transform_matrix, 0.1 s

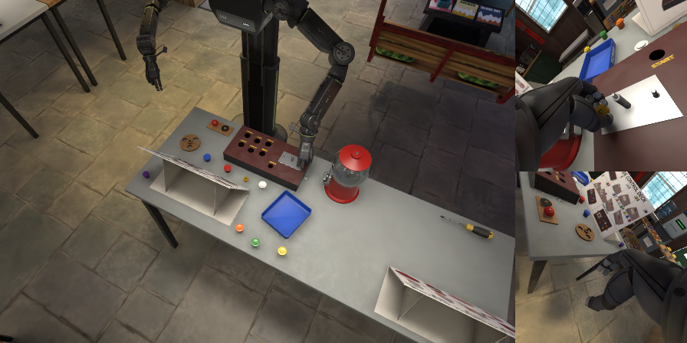R 395 -297 953, 0 0 -100, 76 65 0, 50, tips 13 8 104, 20 71 106, 5 71 105, -8 34 56, -18 33 50. L 437 501 873, 0 0 -100, -95 -32 0, 16, tips 16 -27 103, 20 -54 104, 4 -56 105, -8 -33 52, -18 -33 47. Base. Camera 1253 720 2090, -47 -25 -84, -47 88 0
right matrix: -0.646 0.763 -0.001 0.395 0.763 0.646 0.000 -0.297 0.001 -0.001 -1.000 0.953; gripper: 0.050; thumb: 0.013 0.008 0.104; index: 0.020 0.071 0.106; middle: 0.005 0.071 0.105; ring: -0.008 0.034 0.056; little: -0.018 0.033 0.050
left matrix: 0.321 -0.947 0.002 0.437 -0.947 -0.321 0.003 0.501 -0.003 -0.003 -1.000 0.873; gripper: 0.016; thumb: 0.016 -0.027 0.103; index: 0.020 -0.054 0.104; middle: 0.004 -0.056 0.105; ring: -0.008 -0.033 0.052; little: -0.018 -0.033 0.047
base: 0.000 0.000 0.000

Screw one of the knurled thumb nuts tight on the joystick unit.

right matrix: -0.646 0.763 -0.003 0.397 0.763 0.646 0.001 -0.297 0.003 -0.002 -1.000 0.953; thumb: 0.013 0.007 0.105; middle: 0.005 0.070 0.105
left matrix: 0.032 -0.999 0.013 0.438 -0.999 -0.032 -0.003 0.504 0.003 -0.013 -1.000 0.873; gripper: 0.000; thumb: 0.013 -0.036 0.100; index: 0.019 -0.050 0.104; middle: 0.005 -0.050 0.103; ring: -0.008 -0.033 0.050; little: -0.017 -0.033 0.046
